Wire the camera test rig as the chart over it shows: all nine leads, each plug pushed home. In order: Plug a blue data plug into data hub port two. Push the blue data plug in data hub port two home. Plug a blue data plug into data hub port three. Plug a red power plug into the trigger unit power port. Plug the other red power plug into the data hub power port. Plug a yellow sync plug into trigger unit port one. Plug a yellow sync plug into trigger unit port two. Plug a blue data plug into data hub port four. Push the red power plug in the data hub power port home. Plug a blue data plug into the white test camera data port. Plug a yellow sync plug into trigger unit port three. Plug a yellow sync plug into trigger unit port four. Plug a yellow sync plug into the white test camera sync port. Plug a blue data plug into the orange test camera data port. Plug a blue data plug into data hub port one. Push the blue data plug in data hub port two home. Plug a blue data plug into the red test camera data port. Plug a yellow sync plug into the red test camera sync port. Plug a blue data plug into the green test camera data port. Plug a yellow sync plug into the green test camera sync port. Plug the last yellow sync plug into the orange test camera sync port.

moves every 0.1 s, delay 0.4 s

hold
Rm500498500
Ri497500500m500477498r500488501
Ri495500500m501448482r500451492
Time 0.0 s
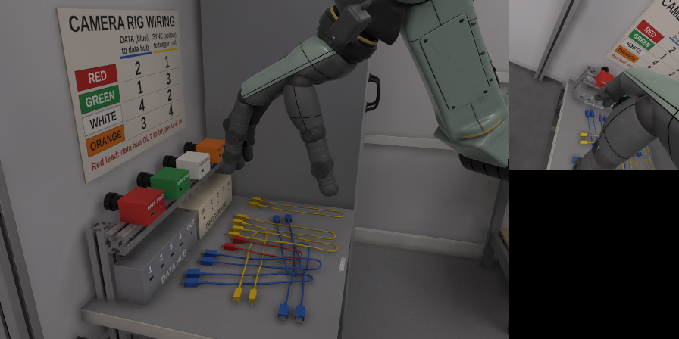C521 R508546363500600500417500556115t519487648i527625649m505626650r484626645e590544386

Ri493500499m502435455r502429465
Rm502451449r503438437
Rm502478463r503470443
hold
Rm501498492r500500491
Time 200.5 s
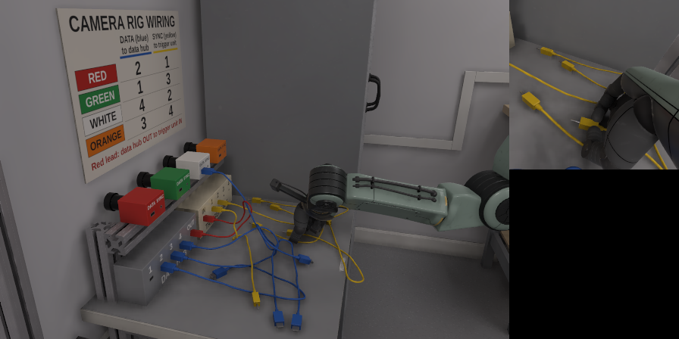C521 R526630467470594517539496592000t522542628i525568631m508553581r487549573e621588431

R496483511
R493485521500501500500r499501499
R490488530
R486491535
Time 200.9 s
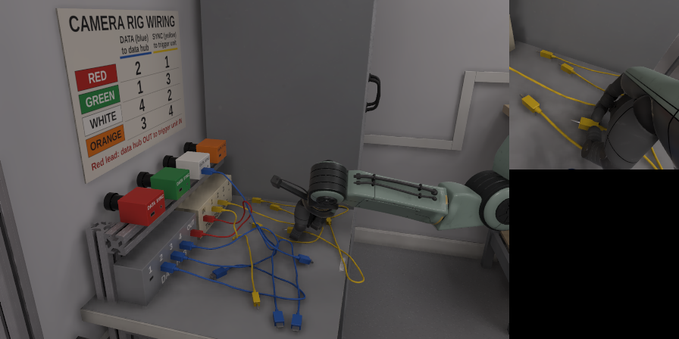C521 R526627467470594517539496592000t522542628i525568631m508553577r487550569e621588431

R483493536
R478494533
R473496528
R468498525500500502500
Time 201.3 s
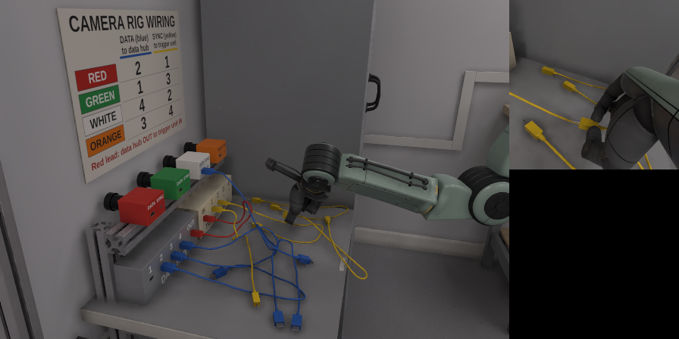C521 R523621476470594517539496592000t522542628i525568631m508554576r486551568e616586434

R466498521498499503500
R466498515494499505500
R467498509492499507500
R471500505492499508500
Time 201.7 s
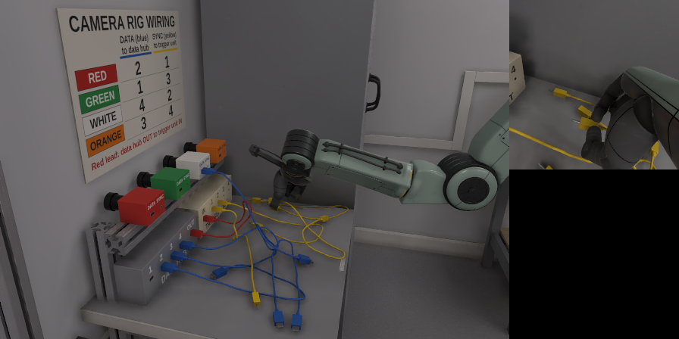C521 R513618491471594517539496592000t522542628i525568631m508554576r486551568e606580440

R476502503493499506500
R481506503496500504500
R486508502498500502500
R493505501
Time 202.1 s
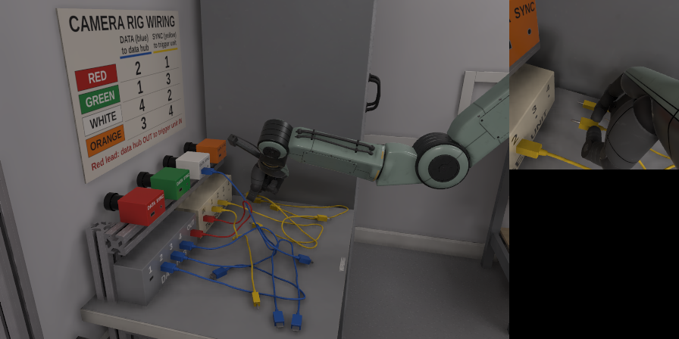C521 R498618498464593509539506592000t522542628i525568631m508554576r486551568e595571446

hold
hold
hold
R499500501
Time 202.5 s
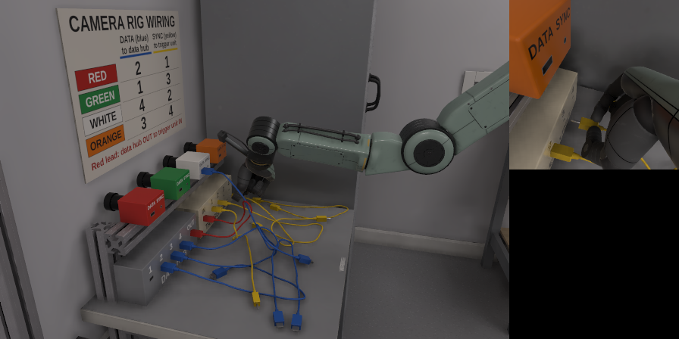C521 R489620499459591502538514591000t522542628i525568631m508554576r486551568e589564449

R497500501
R496500502
R495500502
R495499501
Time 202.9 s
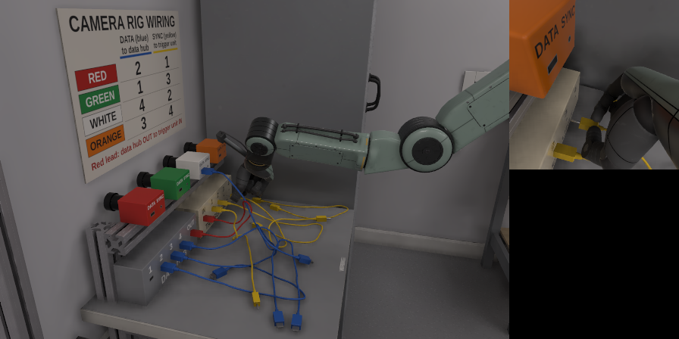C521 R489620499459591502538515592000t522542628i525568631m508554576r486551568e588564449

R494498501
hold
hold
hold
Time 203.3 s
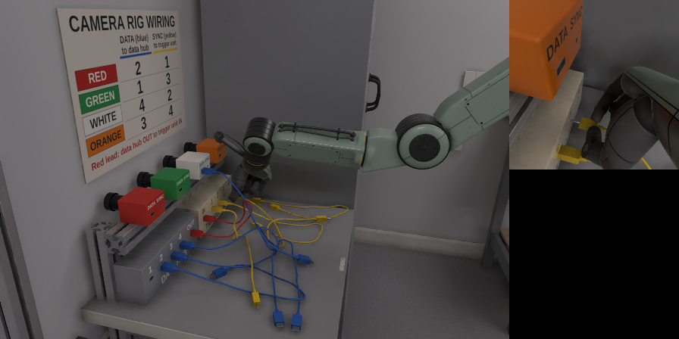C521 R487621500459591502537515592000t522542628i525568631m508554576r486551568e586562449

R497500500500501501500t504511495i502488493
R495499500501502501500t504519490i503481488m500500501r501500501
R493498501501502501500t505522487i504478484
R492498501t505524487i504477484m500500499
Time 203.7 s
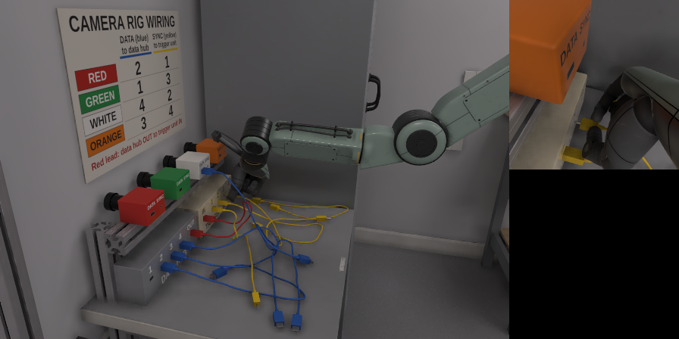C521 R486620500459591502538515591000t521542628i525568631m508554576r486551568e585560450

R491498501m500500499r500500499
R490498500i505476484
R488497500
R488498500
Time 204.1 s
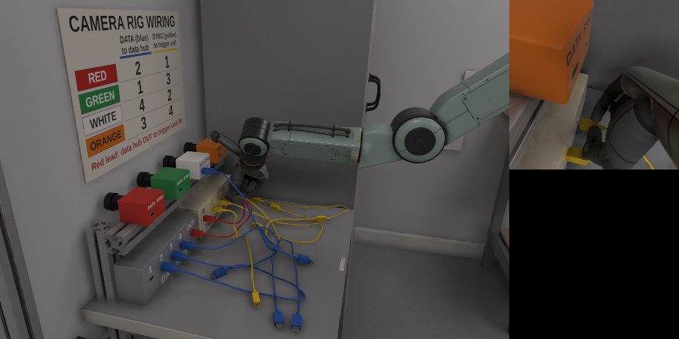C521 R485620500458591504540514591000t521542628i525568631m508554577r487551568e584559449

R490497500t506523486
R491497500
hold
hold
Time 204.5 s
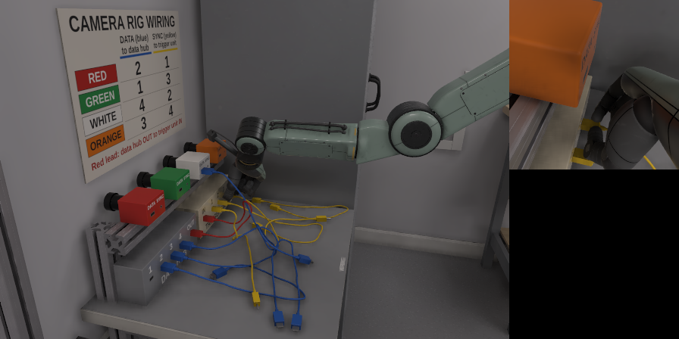C521 R483620500458591504540514590000t520543628i524568632m508554576r487551567e581556450

R496498500t505518490i504481487
R500499500t502506497i501493496
R502500500t500499500i499500500
R503500500i500501500
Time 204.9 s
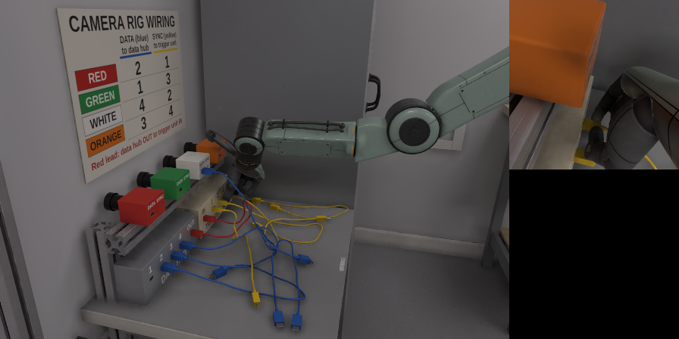C521 R482620500458591504540514590000t519543628i524568632m508554576r487551567e580555450

Rt500499500
R502499500t500499500i500501500
R502496500t500497500i500503500
R504492501t501494501i499508499m500499504r500499503
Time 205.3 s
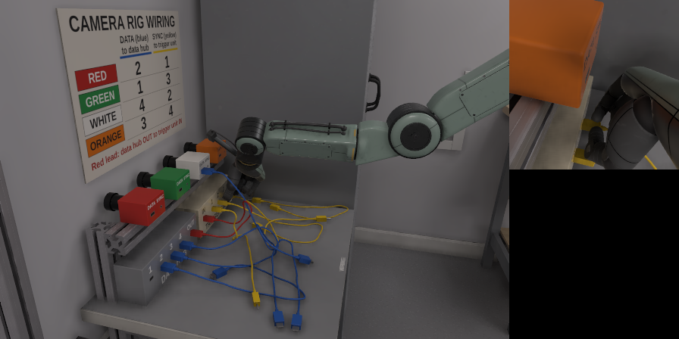C521 R483620500457590504540515591000t519543628i524568632m508554576r487551567e582557450

R509488500t502495500i499506498m500498508r500497507
R515486499t502498500i499503499m500498509r500497508
R524485499500499499500t502501500m500500507r500498508
R532486500500499497500i500499500m500501506r500500506
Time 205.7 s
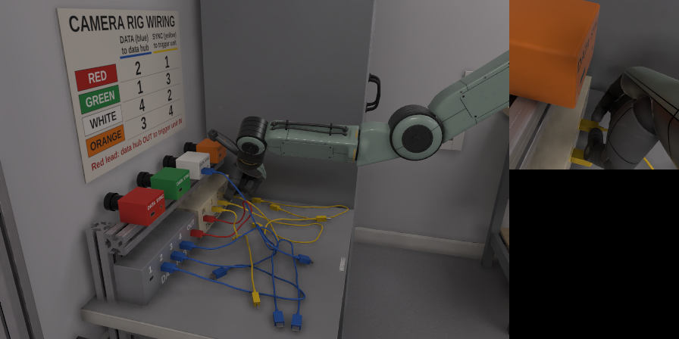C521 R483619500458591504540514591002t519540628i524571632m508554576r487551567e583558450

R530491505501498494500
R523497511502498493500
R511509512502498494500r500500501
R502519510501498495500m500500501
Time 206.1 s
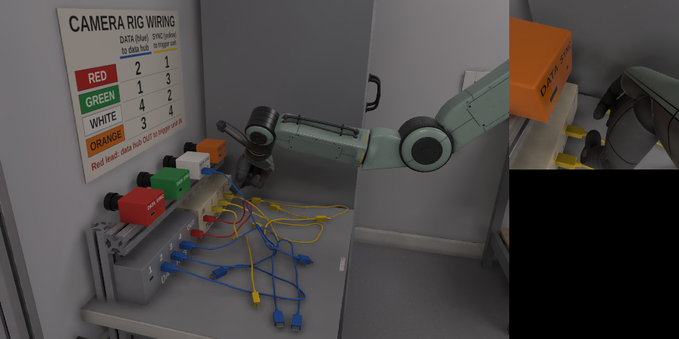C521 R490613500458591504539514591008t521536628i523576631m508552585r487548576e590566449

R499514506
hold
hold
hold
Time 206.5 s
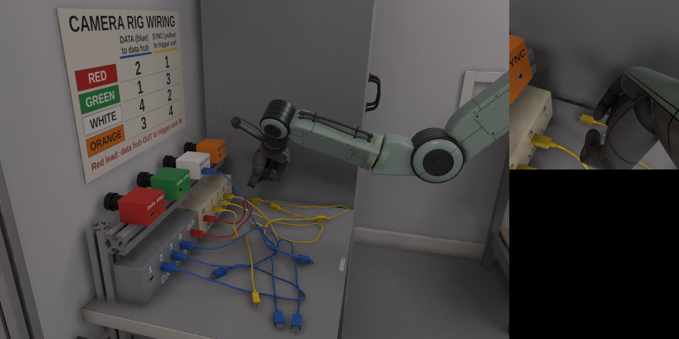C521 R501612504466594505537509592008t522537629i523576631m508553589r487548579e595570449

hold
Ri503492502
Ri503499504
Ri503504504
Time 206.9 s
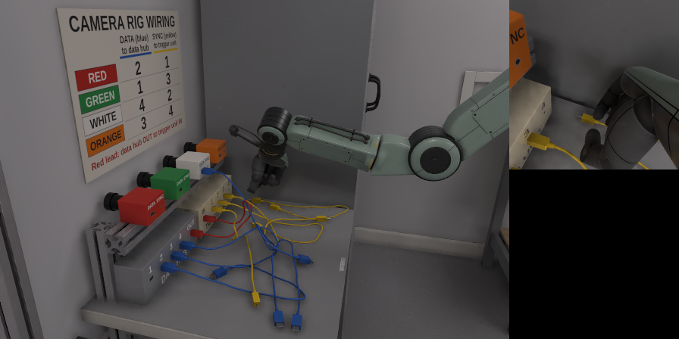C521 R500616505468595505537508593007t522538629i523576631m508552590r487548580e594569450

Ri501509505
Ri501507504
Ri500505504
Ri500504504
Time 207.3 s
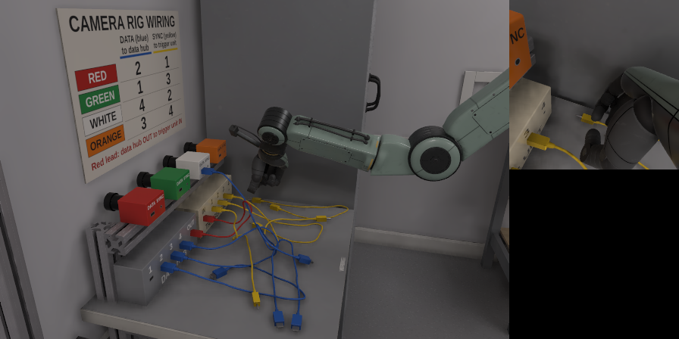C521 R500616505468595505537508593005t522538629i526571633m508552590r487548580e594569450

Ri500504503
Ri500504503
Ri500505503
hold
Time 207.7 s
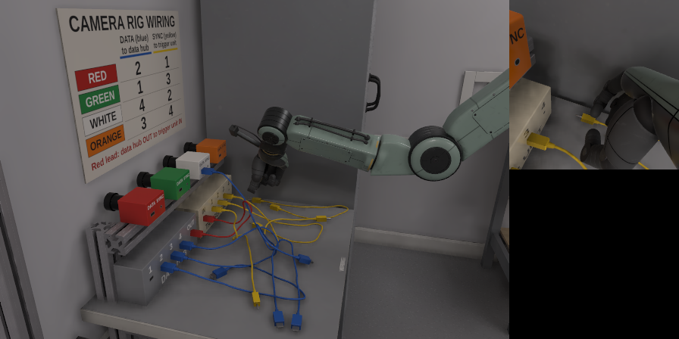C521 R500616505468595505537508593010t522537629i527581638m508552590r487548580e594569450

Ri500504503
R502500499i500504503
R511502493i500504502
R520504488i500505502
R524505485i500506502
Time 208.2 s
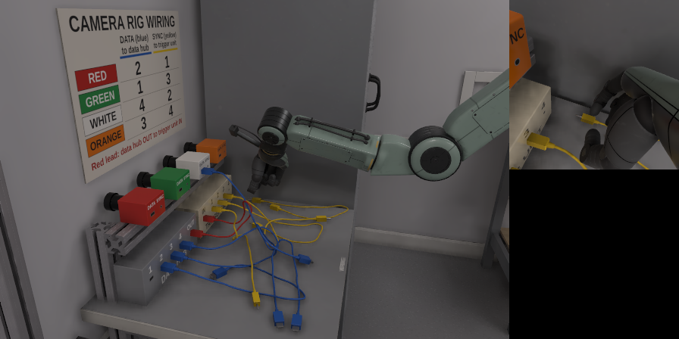C521 R500616505468595505537508593014t522537629i527588644m508552590r487548580e594569450

R524505485
R520508487i500505502
R516510491i500505502
R509513495i500505501
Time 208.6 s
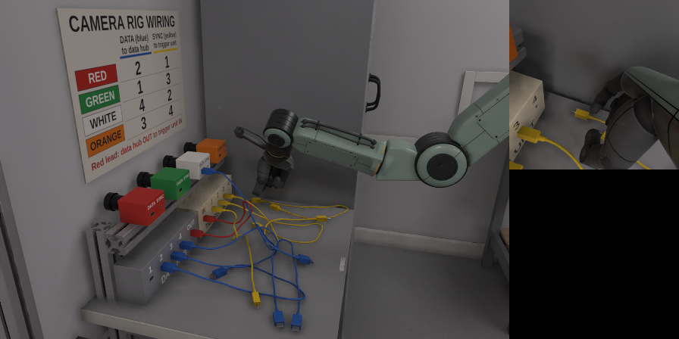C521 R505617503468595505537508593016t522537629i527593647m508552590r487548580e599574448

R502514498
R498509495
R496503491
R495501489
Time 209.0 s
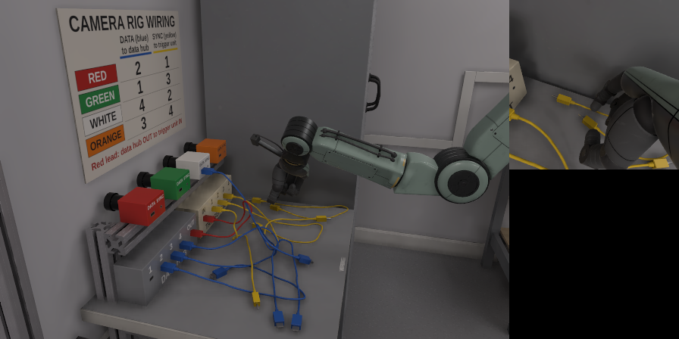C521 R514620497467594505537508593020t522537629i527600649m508552590r487548580e608580445

R495500489
R496500490
R496499491
R497492496
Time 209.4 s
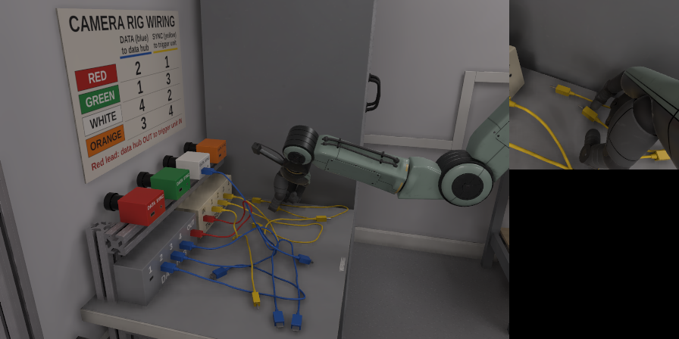C521 R514624494468595505537508593021t522537629i527603650m508552590r487548580e608581444

R498484504
R494487516
R488495525
R483499530
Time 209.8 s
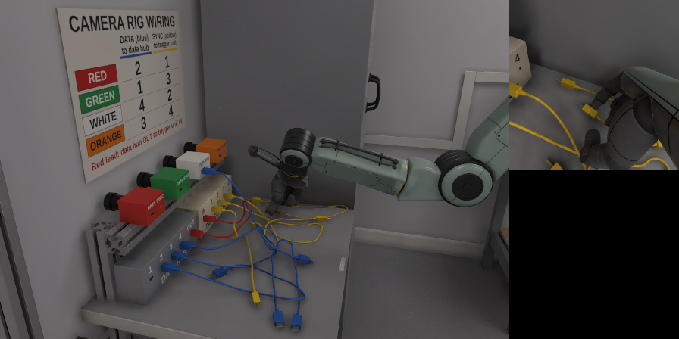C521 R512624490468595505537508593021t522538629i527603650m508552590r487548580e607580442

R483500530
R486502526
R489505520
R494510511
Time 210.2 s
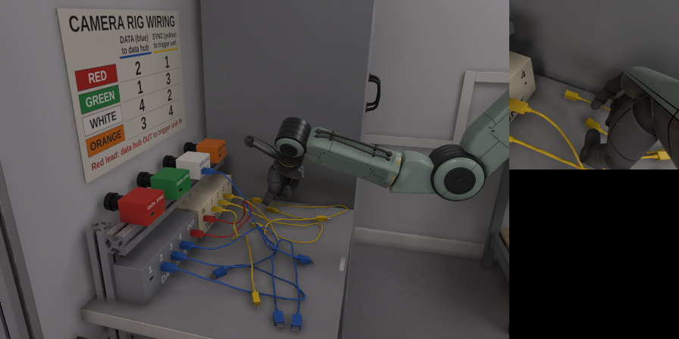C521 R509619496468595504537508593021t522537629i527603650m508552590r487548580e603577445

R498514502
R499510495
R498503491
R498500490
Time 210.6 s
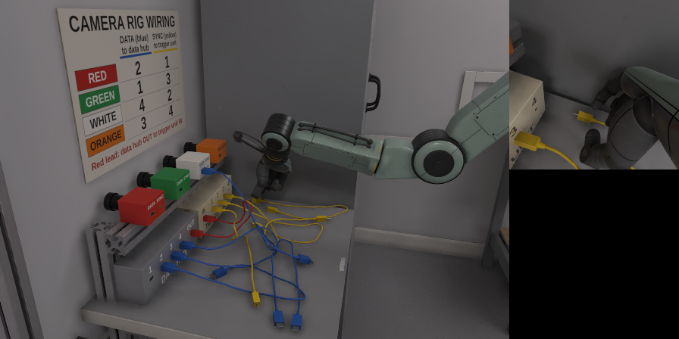C521 R502620507468595504537508593021t522537629i527603650m508552590r487548580e596571451

R498500491
R497500491
R497500490
R497500490
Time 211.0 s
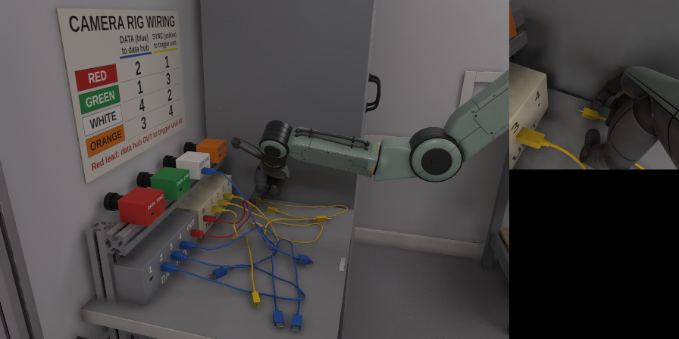C521 R501624506468595504537508593021t522537629i527603650m508552590r487548580e595570450

R497500491
R499500495
R500500498
hold
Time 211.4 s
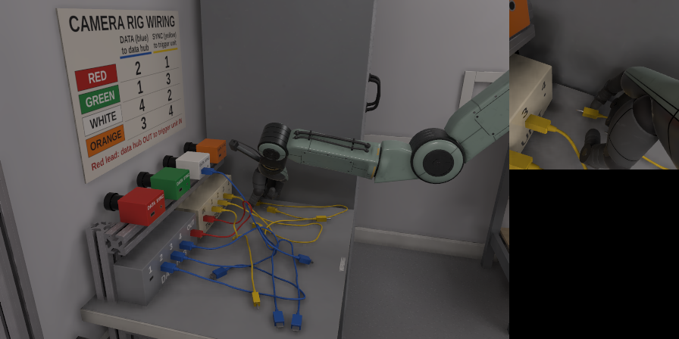C521 R500624502468595505537508593021t522538629i527603650m508552590r487548580e595570449

hold
R500494501t500491502i493497497
R501487503t500488500i492493491
R501485507t500492500i495490486
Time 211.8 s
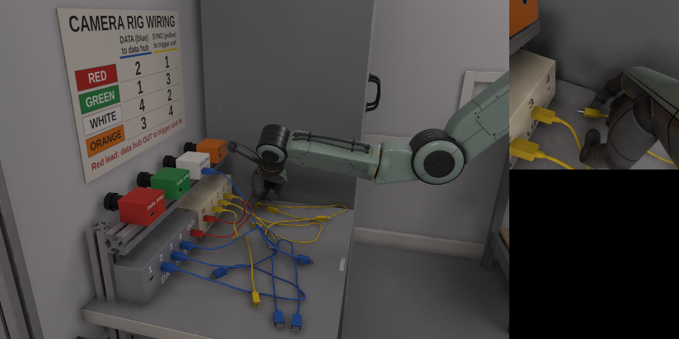C521 R500624500468595505537508593021t522538629i527603650m508552590r487548580e595570447

R502488510t500501499i500490484
R502489512i502491489
R502491512i502491495
R501494507i501490499
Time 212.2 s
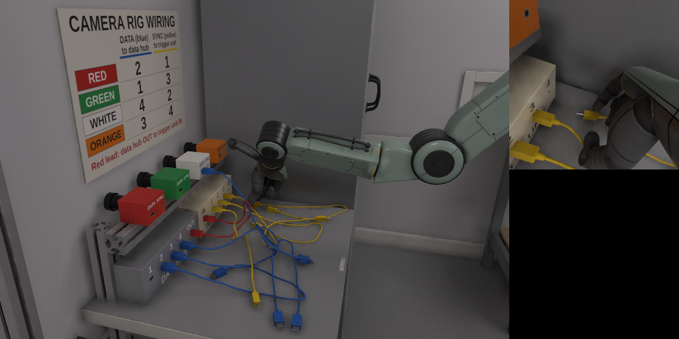C521 R500621500468595505537508593026t522531630i521599646m508552590r487548580e595570448

Rt500501500i501489500
R500500500t501504500i501495500
Ri501495500
Rt501503498i501494498m500500499r500500499
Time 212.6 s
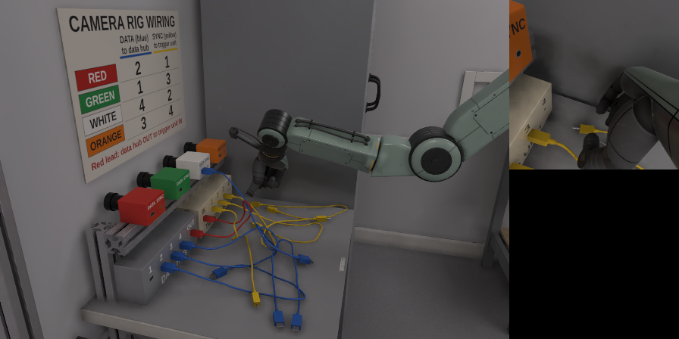C521 R500617505468595504537508593019t522532629i522587631m508552590r487548580e594570450

Rt500497500i500498500m499500500r500500501
Rt500499500r500500501
Rt500501500i500499500r500500501
R502501503503495499500t501511496i502490495m500500497r500500497
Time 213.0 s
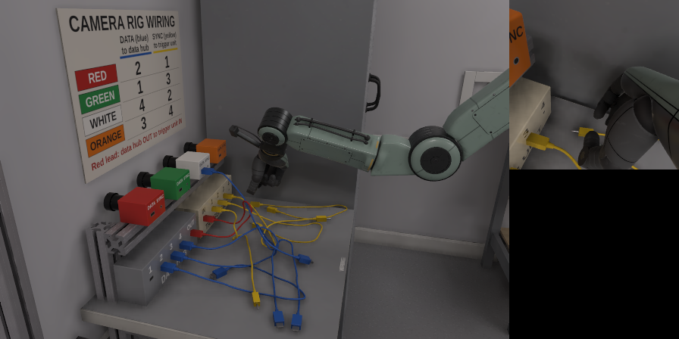C521 R501616505468595505537508593011t522535629i524577631m508552590r487548580e594569450

R503503505506489497500t500501500i500501500m501500500r500500499
R504504506507487497500t500501500i500501500
R503505505507488498500t499497502i499506503m500500502
R503513503505493499500r500500501
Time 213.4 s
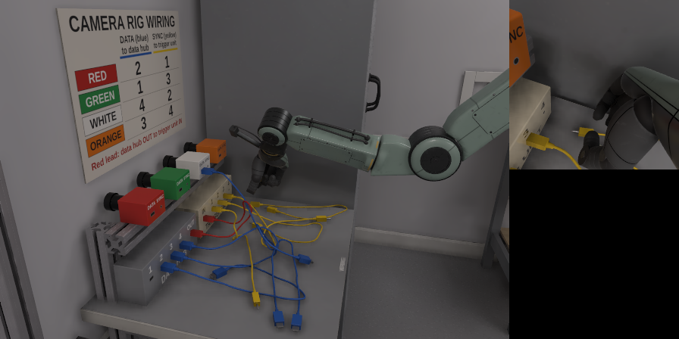C521 R501616505468595505537508593010t523535629i524575630m507552589r487548580e594569450

R501519501502497500500
R500521500
R500518500
R500515500
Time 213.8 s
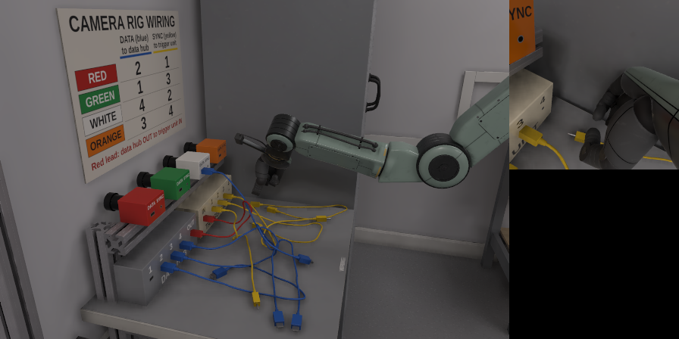C521 R502618508471595508520498598006t523538628i524573630m508552589r487548579e600574449

R500513500
R500507500
hold
hold
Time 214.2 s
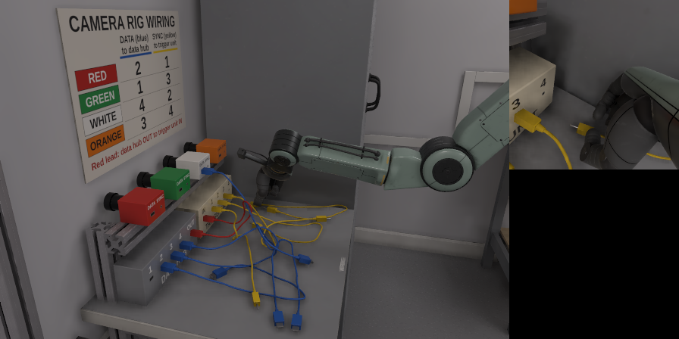C521 R502626508471595509517496598006t522538628i524575631m508552589r487548580e601575449

Rt500502500i500498500
Rt500505500i500495500
hold
Ri500495500
Rt500498500i500498500
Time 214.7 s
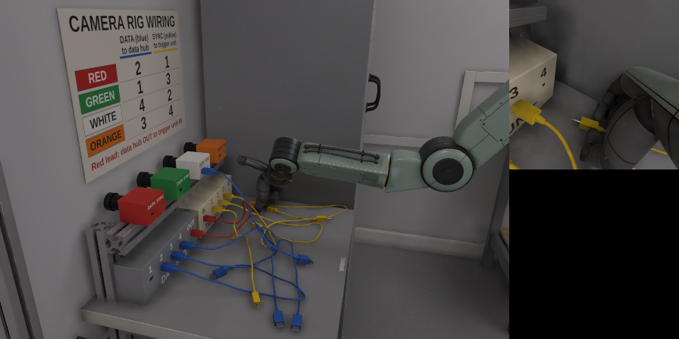C521 R502630508470595509517496598006t522538628i524575631m508552589r487548580e601575449

Rt500501499i500497498m500500499r500500499
Rt501506497i501494496m500500496r500500496
Rt501510495i502491495
Rm500500496r500500496
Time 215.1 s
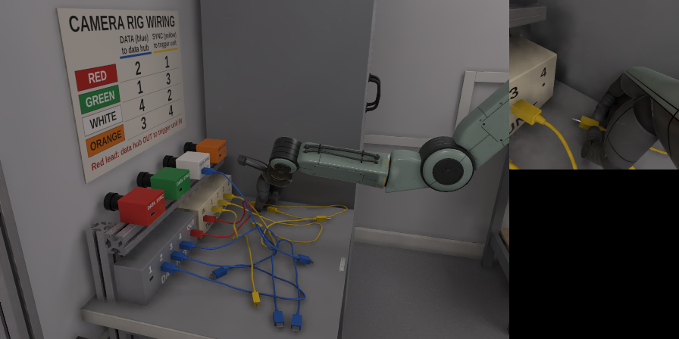C521 R502630508470595509517496598000t522542629i524570631m508552589r487548580e601575449

Rt501509496i502491496m500500496r500500497
Rm500500496r500500497
Rm500500496r500500497
Rm500500496r500501497
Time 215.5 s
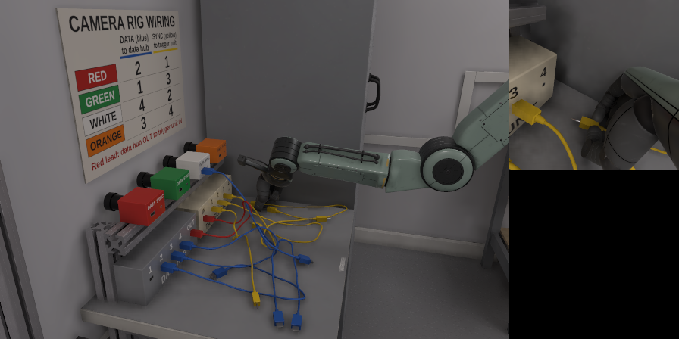C521 R502630508471595509517496598000t522542628i525569630m508552586r487548576e601575449

R500499500
R500495500m500500497r500501497
R500489500m500501497r500501497
R499484500499501501500
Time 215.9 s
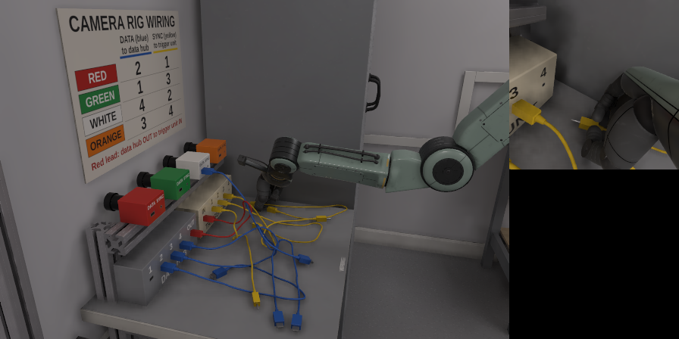C521 R502630508471595509517496598000t522542628i525568630m508552581r487548573e601575449

R498482500498502501500
R495480500497505503500m500501499r500502499
R492481500495508505500
R490486500493510506500
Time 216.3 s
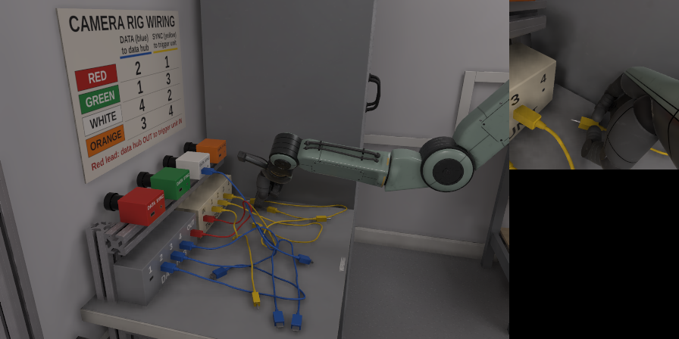C521 R502627508470595509517496598000t522542628i525568630m508553577r487550569e601575449

R489493500492511507500
R488500501493509505500
R488504501495505503500
R488506502498503502500
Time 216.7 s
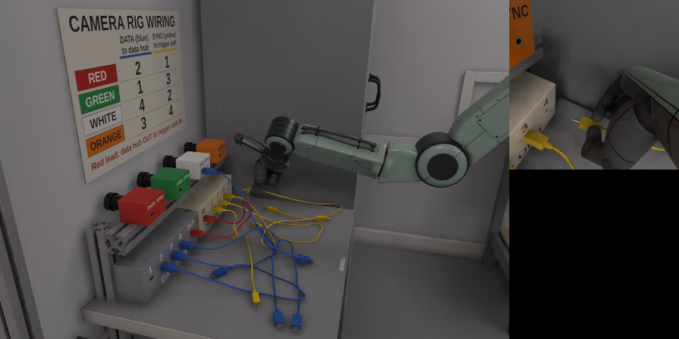C521 R499618508465594506527503596000t522542628i525568630m508554576r487552568e598573450

R490508503
R493505502
hold
hold
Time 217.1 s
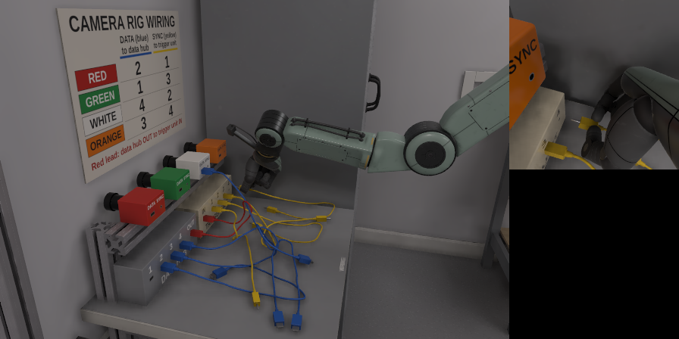C521 R494619508459591502537514592000t522542628i525568630m508554576r487552568e593567452

hold
R499500500
R497500501
R495500502
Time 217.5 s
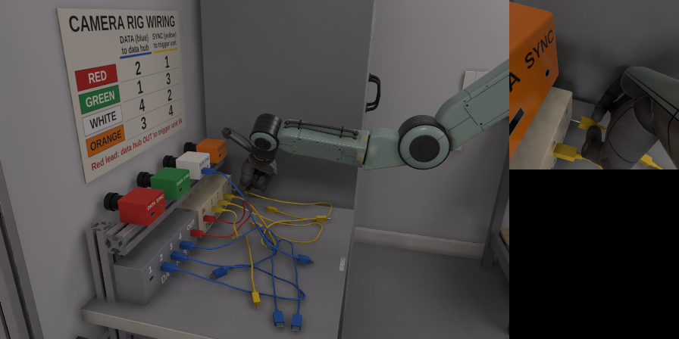C521 R491620509459591503538514592000t522542628i525568630m508554576r487552568e590564453

R495500502
R495500501
R494498501
hold
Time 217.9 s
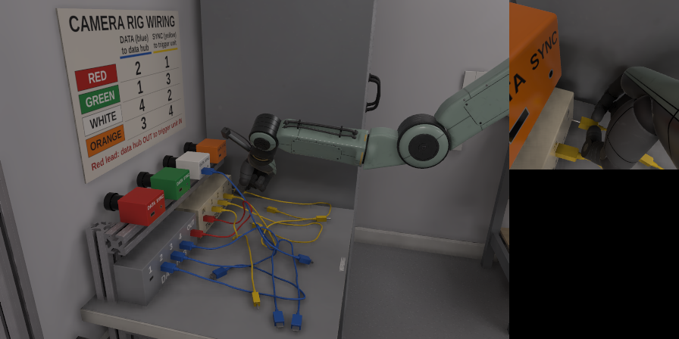C521 R490620509459591503537514592000t522542628i525568630m508554576r487552568e589564453

hold
R498500500
Rt503509496
hold
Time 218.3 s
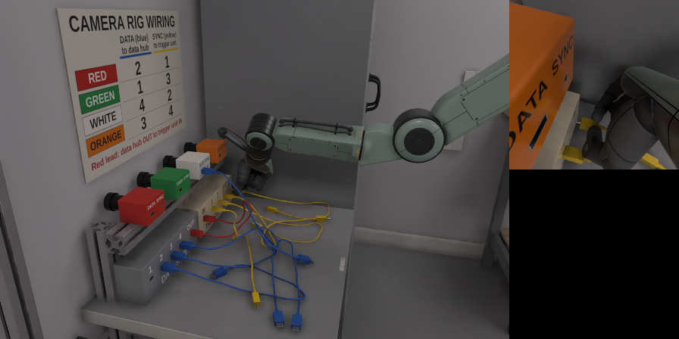C521 R488620510459591503538514592000t522543628i525569630m508554576r487552568e587561454

Rt503512495i501489494
Rt504519490i503482489m500499501r500499501
Rt505523487i504479486
R497499501499501499500t505524486i505477485
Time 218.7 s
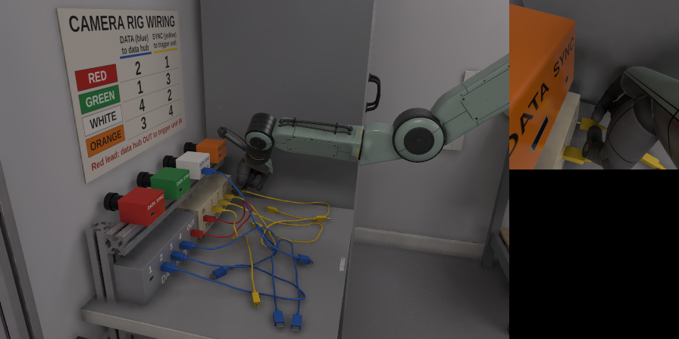C521 R488620510459591503538514592000t522543628i525569630m508554576r487552568e586561454

R495498501499503499500m500501499r500501499
R493497501
R493498501
R491498501500500500500
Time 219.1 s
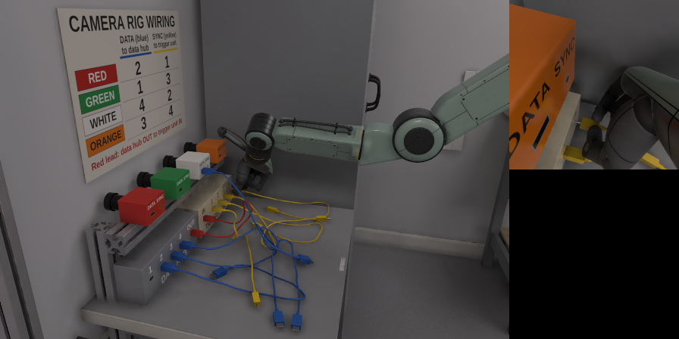C521 R488620510459591503538514591000t522543628i525569630m508553577r487551568e586561454

R489498501
R488498500
R488497500
hold
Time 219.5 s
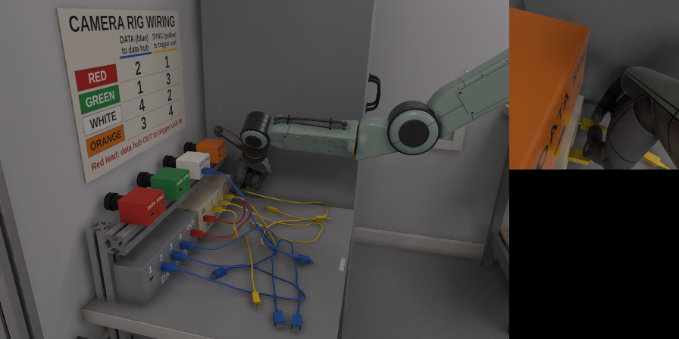C521 R487620510460592503540514590000t521543628i525569631m508554576r487552567e583557455

R492497500
hold
hold
R496498500t503512494i502487493
